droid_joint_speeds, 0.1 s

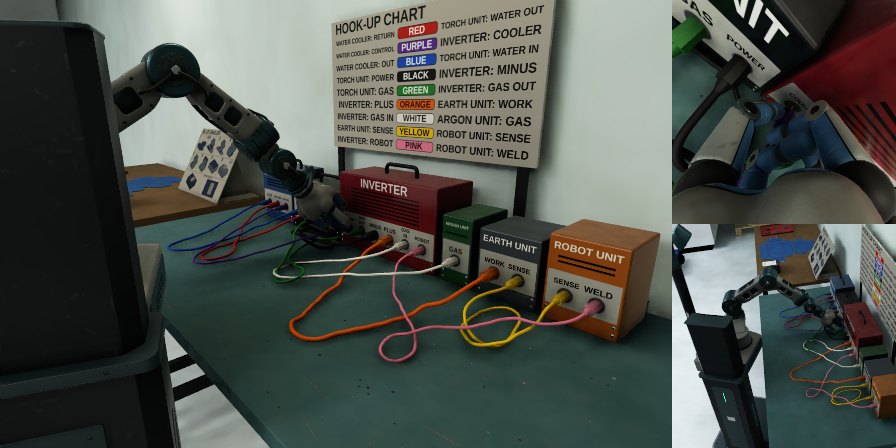R joints -25 100 51 88 -4 -3 86, 389 -525 62, 24 -65 -72, -94 -34 0, 11, tips 0 -12 159, -12 0 128, 0 18 158, 24 0 97. Torso joints 598. Base. Camera -663 -192 391, 92 -28 -28, -30 -95 -2

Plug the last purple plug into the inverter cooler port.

[0.04, -0.04, 0.00, -0.04, 0.00, 0.04, 0.01, 1.00, 0.000, 0.000, 0.000, 0.000, 0.000, 0.000, 0.000, 0.000, 0.000, 0.000, 0.000, 0.000, 0.000, 0.000, 0.000, 0.00]
